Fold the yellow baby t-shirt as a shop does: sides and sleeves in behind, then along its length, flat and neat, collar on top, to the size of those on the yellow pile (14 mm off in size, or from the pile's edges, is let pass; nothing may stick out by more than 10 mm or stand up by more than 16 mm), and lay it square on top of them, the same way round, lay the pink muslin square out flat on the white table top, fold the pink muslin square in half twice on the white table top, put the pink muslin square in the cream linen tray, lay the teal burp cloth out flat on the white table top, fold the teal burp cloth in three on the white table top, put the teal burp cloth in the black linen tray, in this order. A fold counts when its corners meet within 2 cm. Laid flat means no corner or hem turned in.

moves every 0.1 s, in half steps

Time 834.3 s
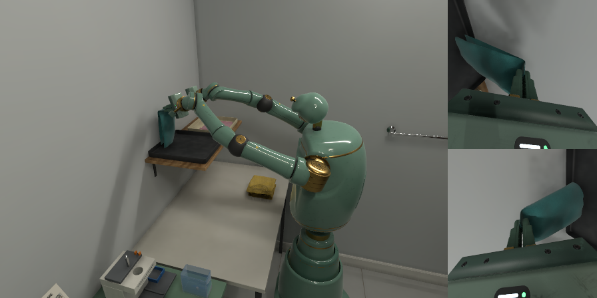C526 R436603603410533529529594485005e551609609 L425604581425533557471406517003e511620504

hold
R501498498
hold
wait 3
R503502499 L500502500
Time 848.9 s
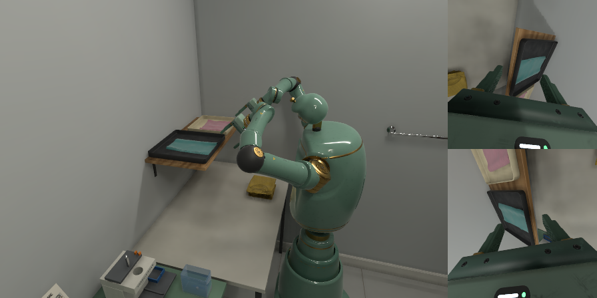C526 R520630599428568514565574480080e597595653 L501630541433567531436426522079e518610455

done
